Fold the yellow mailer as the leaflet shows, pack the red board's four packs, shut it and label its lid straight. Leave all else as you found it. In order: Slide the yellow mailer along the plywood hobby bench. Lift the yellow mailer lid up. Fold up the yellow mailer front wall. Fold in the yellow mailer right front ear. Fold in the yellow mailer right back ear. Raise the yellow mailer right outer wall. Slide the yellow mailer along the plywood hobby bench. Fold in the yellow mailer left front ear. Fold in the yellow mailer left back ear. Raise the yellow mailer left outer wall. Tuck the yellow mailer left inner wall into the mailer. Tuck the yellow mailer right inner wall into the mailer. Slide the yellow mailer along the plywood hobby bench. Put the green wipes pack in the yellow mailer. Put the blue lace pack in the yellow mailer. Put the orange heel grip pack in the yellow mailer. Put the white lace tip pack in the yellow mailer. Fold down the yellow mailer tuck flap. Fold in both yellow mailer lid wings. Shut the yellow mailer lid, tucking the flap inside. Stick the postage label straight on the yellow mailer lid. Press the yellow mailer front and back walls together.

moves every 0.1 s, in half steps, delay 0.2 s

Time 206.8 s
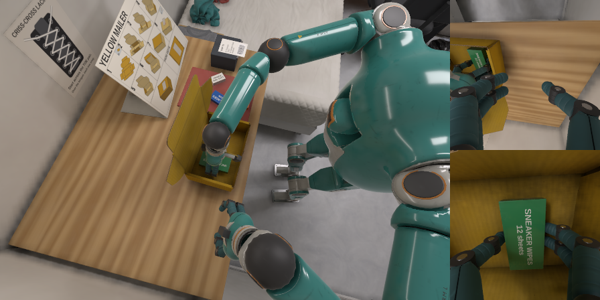C570 R500680303500600500472500404053t500464645i512535647m488535647e541615366 L505638250474594522468513406050t500534645i512467647m488467647e577604193

Rt500492500
Ri500505500m500505500
hold
hold
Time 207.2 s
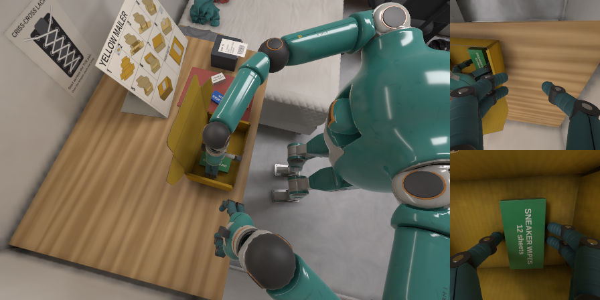C570 R500679303500600500472499404069t500456645i512542647m488542647e541615366 L505638250474594522468513406050t500534645i512467647m488467647e577604193

hold
R503452498502500503500
R506404499501500506500
R507388507503500508500e491434520
R508400524503500508500t500501500i500499500m500499500e492438533
R511430555502502503500t500505500i500497500m500497500
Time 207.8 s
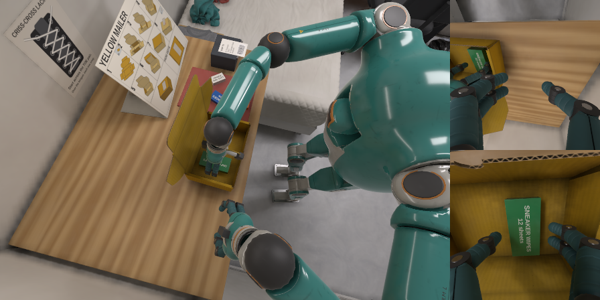C570 R501669303497600500472499404070t500455645i512543647m488543647e540610367 L505638250474594522468513406050t500534645i512467647m488467647e577604193

R515464588500504500500t500501500i500499500m500499500
R517490603500504496500
R519498606500504496500t500501500
R520500608500504496500t500506500i500496500m500496500e515500606
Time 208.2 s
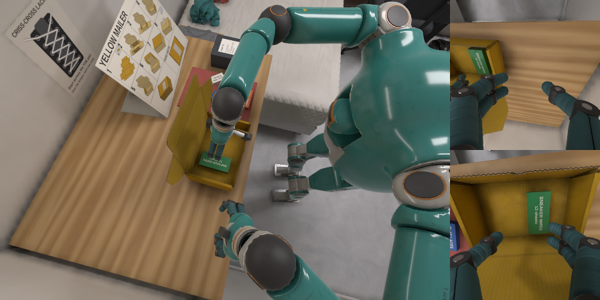C570 R503653314493600501471499404066t500458645i512541647m488541647e538601381 L505638250474594522468513406050t500534645i512467647m488467647e577604193

R518498609501506497500t500503500i500497500m500497500e522496604
R519506606502510499500t500506499i500494499m500494499e528500598
R519518602503516501500t500499500i500499500m500499500
R520530592503522505500i500501500m500501500
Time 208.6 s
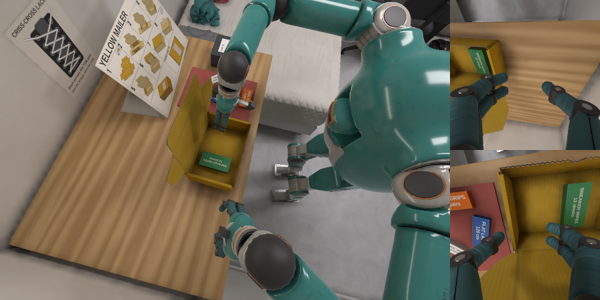C570 R507653338495600501467499405061t500461645i512539647m488539647e542601405 L505638250474594522468513406050t500534645i512467647m488467647e577603193

R519536580504528507500
R519540568505530508500
R516538556505528508500
R510524531503516505500
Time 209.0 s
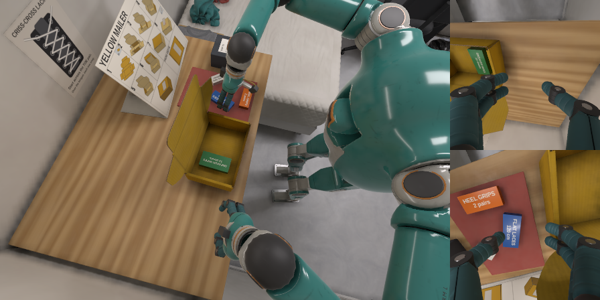C570 R512659359492600504453500412061t500461645i512538647m488538646e549604423 L505638250474594522468513406050t500534645i512467647m488467647e577604193

R504508510
hold
hold
R489526502
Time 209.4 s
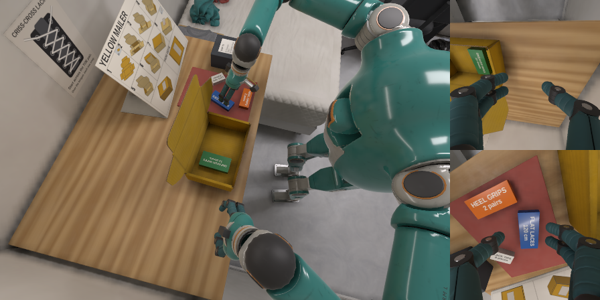C570 R514664367488599507442499419061t500460645i512539646m488539646e553606430 L505638250474594522468513406050t500534645i512467647m488467647e577604193

R478550502500502500500
R475560501502502499500
R476554499e492522486
R484542501
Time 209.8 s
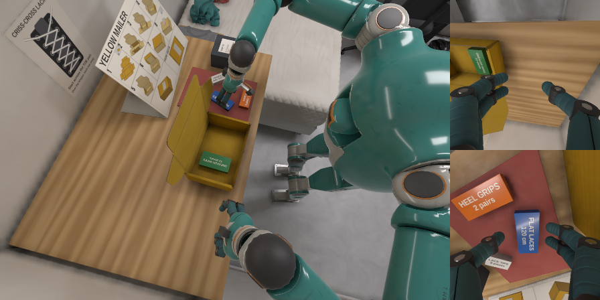C570 R511671367489599508441500419061t500460645i512539646m488539646e553609429 L505638250474594522468513406050t500534645i512467647m488467647e577604193

R494526501
R499512503
hold
hold
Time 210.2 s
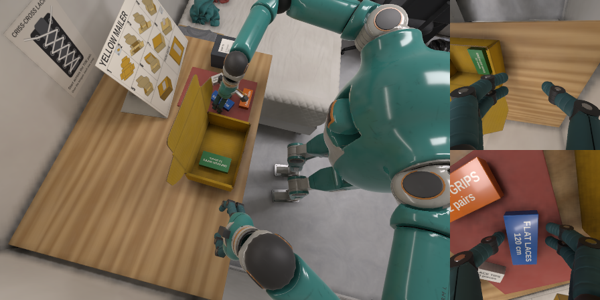C570 R508679367489599508441500419061t500460645i512539646m488539646e551613427 L505638250474594522468513406050t500534645i512467647m488467647e577604193

Rt500504500i500496500m500496500
Rt500505500i500495500m500495500
Rt500505500m500495500
R501504502t500505500m500495500
Rt500505500i500495500m500495500
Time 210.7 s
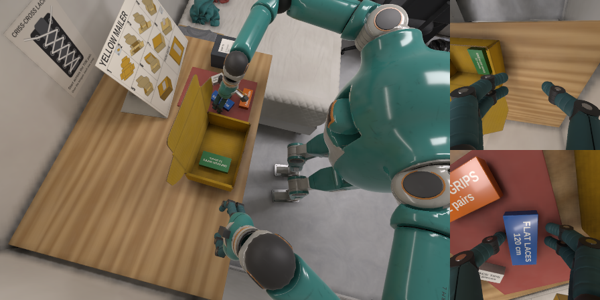C570 R508679367488599508441499419057t500463645i512538646m488536646e552613427 L505638250474594522468513406050t500534645i512467647m488467647e577604193

Rt500505500m500495500
Rt500505500i500500501m500495500
Rt500505500m500495500
Rt500501500i500499500m500499500
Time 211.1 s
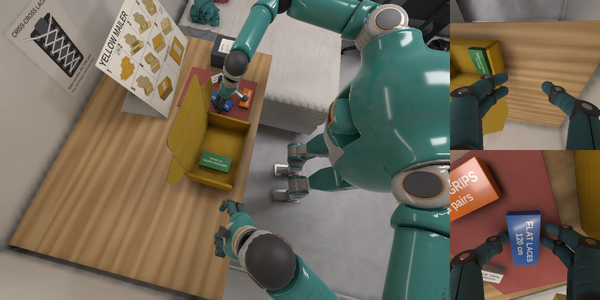C570 R508679367488599508441499419048t500469646i512537646m488531647e552613427 L505638250474594522468513406050t500534645i512467647m488467647e577604193

Rt500508497i500492499m500493498
Rt500516495i500485498m500487497
Rt500521493i500481497m500482495
Ri500487498m500481495
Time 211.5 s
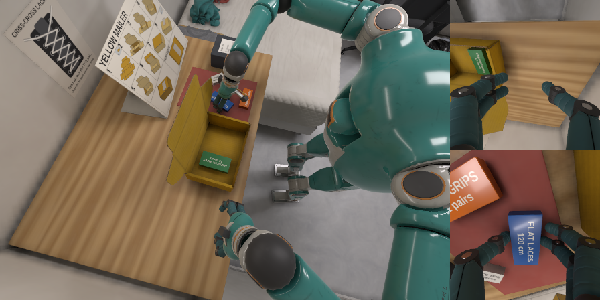C570 R508679367488599508441499419045t500471645i512538646m488530647e552613427 L505638250474594522468513406050t500534645i512467647m488467647e577604193

Rt500521493i500487498m500478494
R501498502
R507476500t500520493
R513450499
R526434493
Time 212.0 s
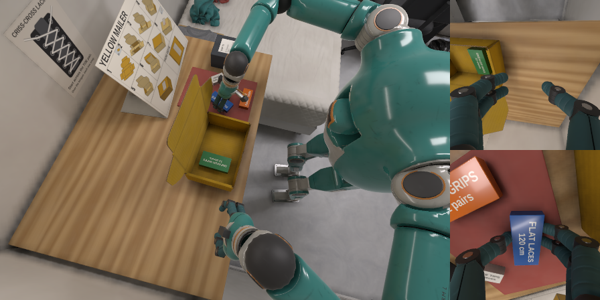C570 R508679367489599508441500419039t500474645i512531646m488529647e552613427 L505638250474594522468513406050t500534645i512467647m488467647e577604193

R536432489
R525456494
R508486497
hold
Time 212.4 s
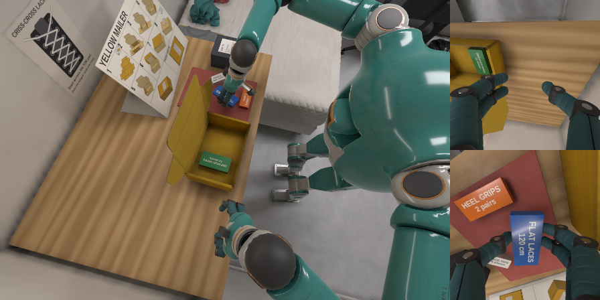C570 R513666366488599508441500419039t500474645i512531646m488529647e552607428 L505638250474594522468513406050t500534645i512467647m488467647e577604193

hold
R504476462500488500500
R509454424500474500500e469476446
R506452404500470500500e463474429
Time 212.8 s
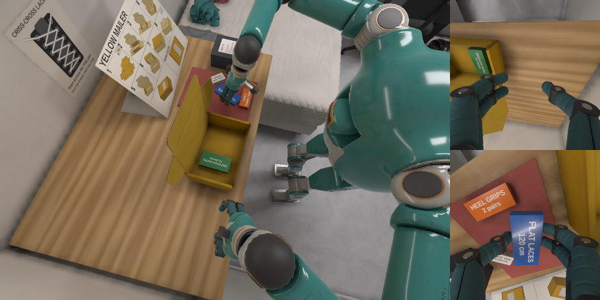C570 R514664366489599508441500419039t500474645i512531646m488529647e552606428 L505638250474594522468513406050t500534645i512467647m488467647e577604193

R499462400500472500500e462482420
R489480399500476500500e464492412
R479492398500480500500
R473508401500482500500
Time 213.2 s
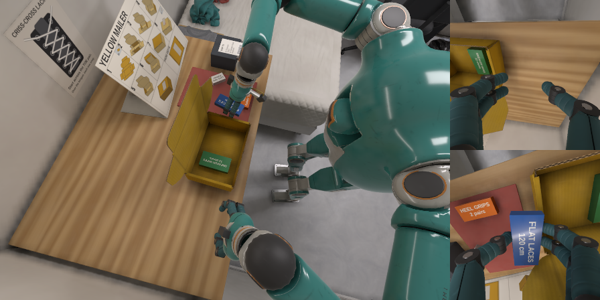C570 R515655346487599506458500409039t500474645i512531646m488529647e545601414 L505638250474594522468513406050t500534645i512467647m488467647e577604193

R474524413498486501500
R480550442498492501500
R489574471
R496586490
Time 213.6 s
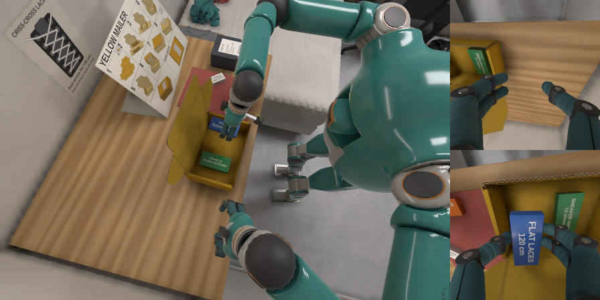C570 R510656325487599504471500404039t500474645i512531646m488529647e539603394 L505638250474594522468513406050t500534645i512467647m488467647e577604193

R498582497
R497566499e503530498
R500546500t500515496i500491498m500483496
R501524502t500505499i500497500m500494499
